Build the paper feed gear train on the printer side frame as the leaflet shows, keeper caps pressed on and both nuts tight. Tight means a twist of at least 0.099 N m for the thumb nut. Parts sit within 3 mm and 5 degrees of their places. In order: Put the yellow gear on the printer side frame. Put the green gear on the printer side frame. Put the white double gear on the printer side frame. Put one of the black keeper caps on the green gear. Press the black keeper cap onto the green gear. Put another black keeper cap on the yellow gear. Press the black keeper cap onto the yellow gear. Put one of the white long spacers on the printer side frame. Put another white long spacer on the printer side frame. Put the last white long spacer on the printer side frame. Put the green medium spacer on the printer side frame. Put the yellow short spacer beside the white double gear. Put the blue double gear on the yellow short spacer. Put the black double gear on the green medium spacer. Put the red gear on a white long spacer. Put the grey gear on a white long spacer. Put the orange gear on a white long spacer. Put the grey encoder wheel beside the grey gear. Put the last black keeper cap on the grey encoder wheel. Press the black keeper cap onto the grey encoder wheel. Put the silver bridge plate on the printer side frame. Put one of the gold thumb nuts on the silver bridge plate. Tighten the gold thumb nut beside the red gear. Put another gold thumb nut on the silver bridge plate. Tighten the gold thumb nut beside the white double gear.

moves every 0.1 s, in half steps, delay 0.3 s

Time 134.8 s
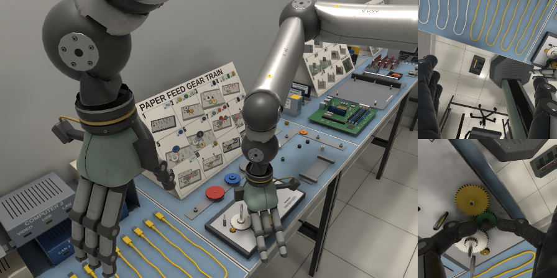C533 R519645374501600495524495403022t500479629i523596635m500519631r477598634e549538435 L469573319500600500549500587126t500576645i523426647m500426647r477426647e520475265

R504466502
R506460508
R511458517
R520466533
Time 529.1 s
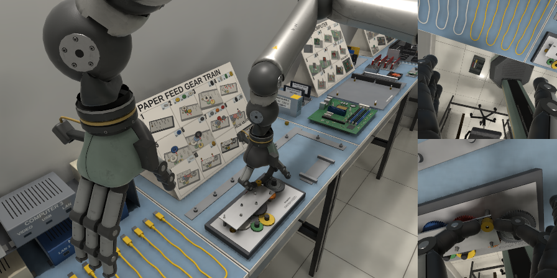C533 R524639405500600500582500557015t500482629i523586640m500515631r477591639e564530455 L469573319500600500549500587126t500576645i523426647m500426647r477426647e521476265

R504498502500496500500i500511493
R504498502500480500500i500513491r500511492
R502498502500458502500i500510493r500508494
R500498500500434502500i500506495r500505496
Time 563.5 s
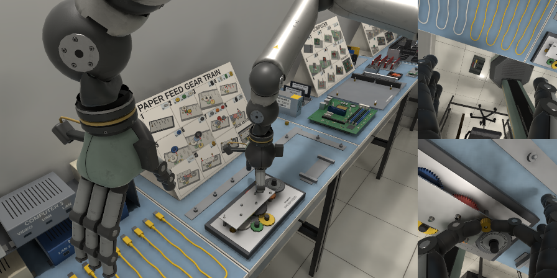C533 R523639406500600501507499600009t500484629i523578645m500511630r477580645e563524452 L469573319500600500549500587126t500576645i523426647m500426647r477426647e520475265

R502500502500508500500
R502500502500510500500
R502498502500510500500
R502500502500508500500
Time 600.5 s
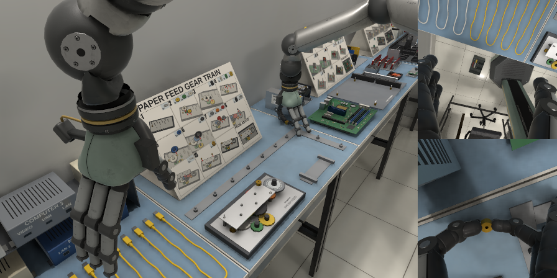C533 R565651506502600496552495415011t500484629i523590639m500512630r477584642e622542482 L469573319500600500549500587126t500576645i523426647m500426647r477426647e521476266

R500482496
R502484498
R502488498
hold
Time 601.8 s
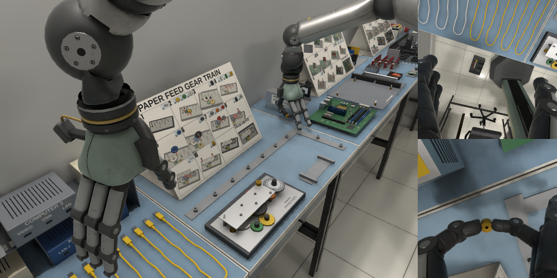C533 R565642505502600496552496415011t500484629i523588641m500512630r477583643e626538482 L469573319500600500549500587126t500576645i523426647m500426647r477426647e521476266

R498466440
R498474428
R495480422e502488500
R487484419500498500500
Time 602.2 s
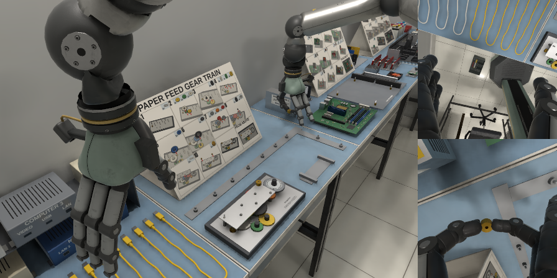C533 R565635499502600497552496414011t500484629i523588641m500512630r477583643e630536482 L469573319500600500549500587126t500576645i523426647m500426647r477426647e521476266

R479488413500494500500
R473494416500492500500
R465494418500490500500
R459496420500490500500e440488496
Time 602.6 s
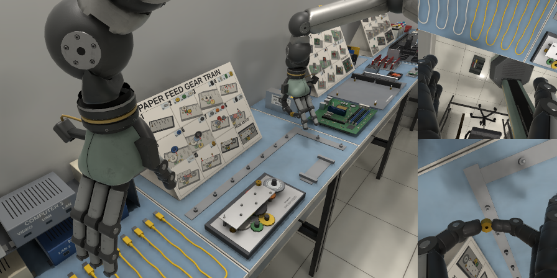C533 R563630481502600497553497415011t500484629i523588641m500512630r477583643e629534482 L469573319500600500549500587126t500576645i523426647m500426647r477426647e520475266

R457498422498490500500e433486492
R455496425498490500500
R455496427500490502500
R455498425500490502500
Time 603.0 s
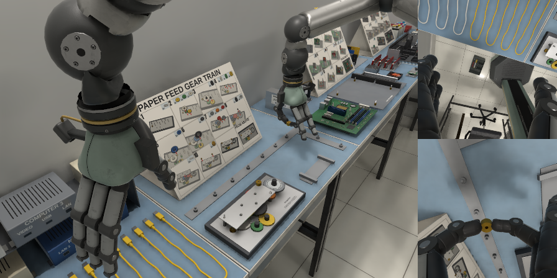C533 R554630463502600498559497419011t500484629i523588641m500512630r477583643e618532481 L469573319500600500549500587126t500576645i523426647m500426647r477426647e521476266

R453498423500490502500
R453498423500490500500
R453498427500490500500e422492471
R452498429500490502500e424488465
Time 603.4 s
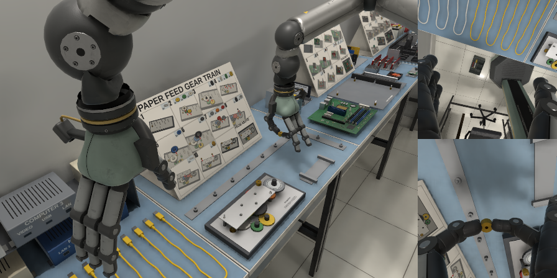C533 R544629448502600498564497423011t500484629i523588641m500512630r477583643e602531478 L469573319500600500549500587126t500576645i523426647m500426647r477426647e521476266

R452496431500490502500e423476459
R452498431500490502500e425480455
R450498431500490502500e429490452
R450502431500490500500
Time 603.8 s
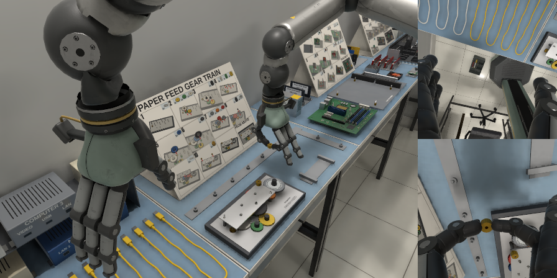C533 R533629432502600499570498429011t500484629i523588641m500512630r477583643e585528471 L469573319500600500549500587126t500576645i523426647m500426647r477426647e521476265

R448498431500490502500
R448498429500490502500
R450498429500490502500
R451498427500490502500
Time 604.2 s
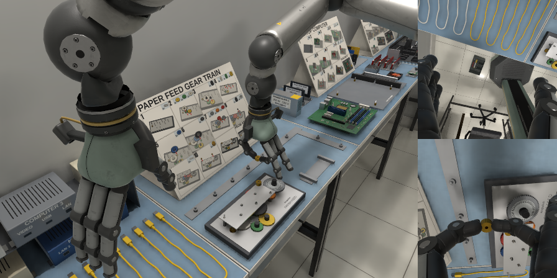C533 R523629419501600499574498433011t500484629i523588641m500512630r477583643e574527463 L469573319500600500549500587126t500576645i523426647m500426647r477426647e521476265

R456498431500492502500
R460498430e452500433
R464498430498496500500
R470500432
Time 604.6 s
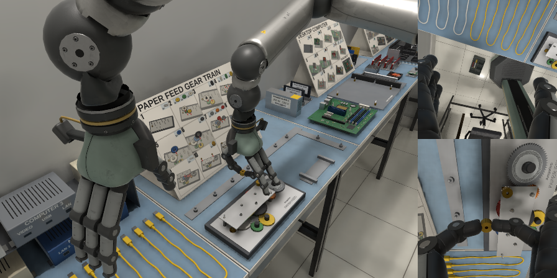C533 R510629401501600499580499440011t500484629i523588641m500512630r477583643e558528447 L469573319500600500549500587126t500576645i523426647m500426647r477426647e521476265

R480502437
R486506443500500502500
R489512453
R490520469
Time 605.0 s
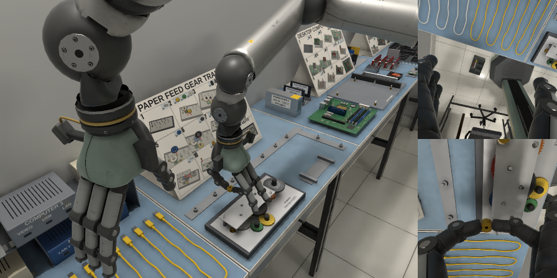C533 R502629386501600499581498442010t500484629i523588641m500512630r477583643e550529434 L468573319500600500549500587126t500576645i523426647m500426647r477426647e521476265

R495524482
R500520492
R500512498
hold
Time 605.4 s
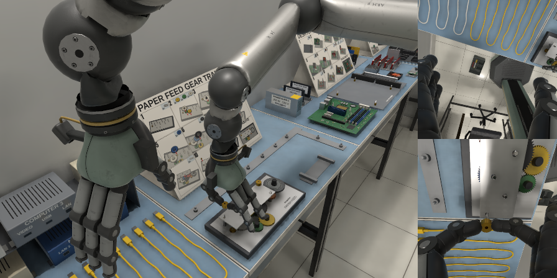C533 R500632378501600499581499442010t500484629i523588641m500512630r477583643e547532428 L469573319500600500549500587126t500576645i523426647m500426647r477426647e521476265

hold
R504498500
hold
hold
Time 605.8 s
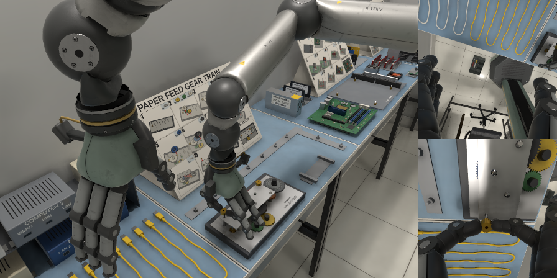C533 R499635377500600499581499441010t500484629i523588641m500512630r477583643e546534426 L469573319500600500549500587126t500576645i523426647m500426647r477426647e521476266

hold
hold
R504500502
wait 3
R502498502500500498500
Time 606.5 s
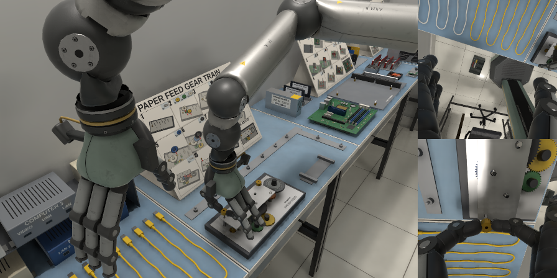C533 R499636377500600499581499442010t500484629i523588641m500512630r477583643e546534426 L469573319500600500549500587126t500576645i523426647m500426647r477426647e521476265

hold
R502500502498500496500
R504502502496500496500
R504500504496500496500
R502500502
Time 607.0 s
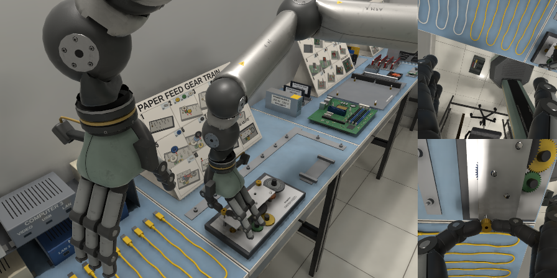C533 R499636377502600499581498442010t500484629i523588641m500512630r477583643e546534426 L469573319500600500549500587126t500576645i523426647m500426647r477426647e521476265

hold
hold
hold
hold
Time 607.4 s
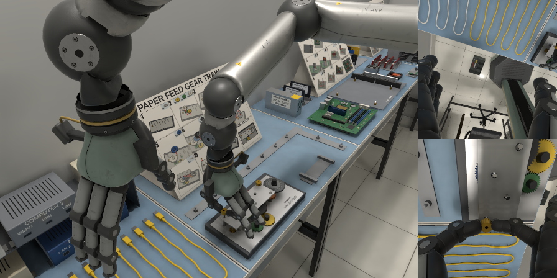C533 R499636377504600496581495442010t500484629i523588641m500512630r477583643e546535426 L469573319500600500549500587126t500576645i523426647m500426647r477426647e521476265

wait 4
R502500502
hold
R504500502
R504500502
R504502500
R502502500
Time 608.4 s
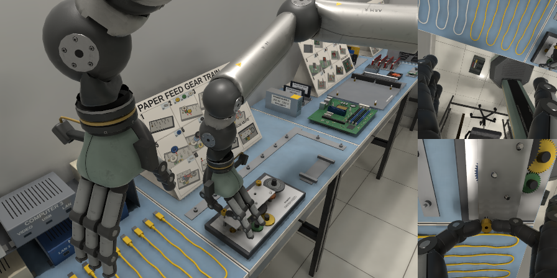C533 R499637377504600497581495442010t500484629i523588641m500512630r477583643e546535426 L469573319500600500549500587126t500576645i523426647m500426647r477426647e521476265

R502502500
R502502500
R502502500
R502502500
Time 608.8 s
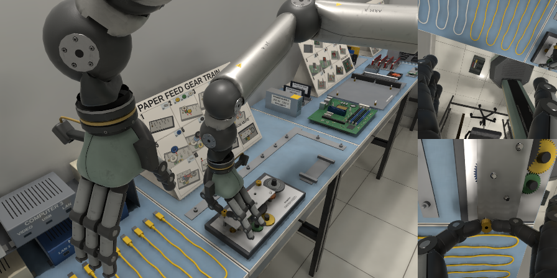C533 R499637377504600496581495442010t500484629i523588641m500512630r477583643e546536426 L469573319500600500549500587126t500576645i523426647m500426647r477426647e521476265

hold
hold
R502502500
hold
